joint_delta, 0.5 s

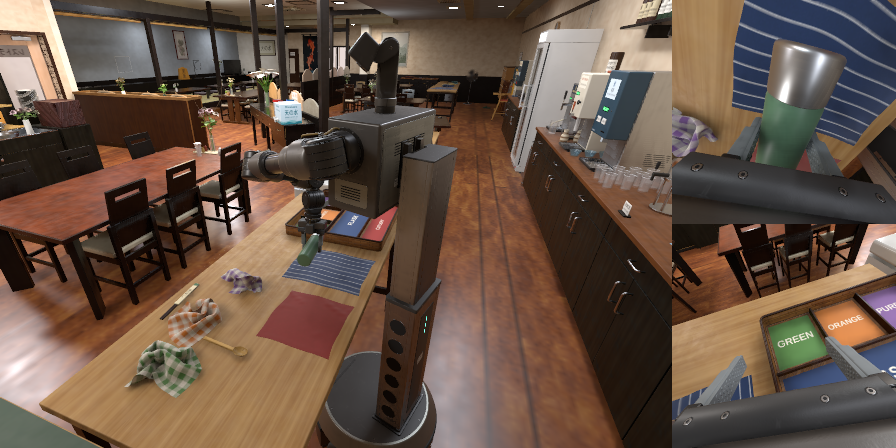R joints -13 13 -7 131 -8 -63 15, 462 -237 208, 79 9 -61, 15 -99 4, 110. L joints 75 -5 -116 104 -77 -13 134, 325 45 126, -7 16 -98, -92 -40 0, 57. Torso joints 914. Base. Camera -477 932 841, 54 -71 -45, -79 -61 0

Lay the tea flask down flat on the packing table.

R499501500499499503502500 L448375427359557506449490 T501 B500500500
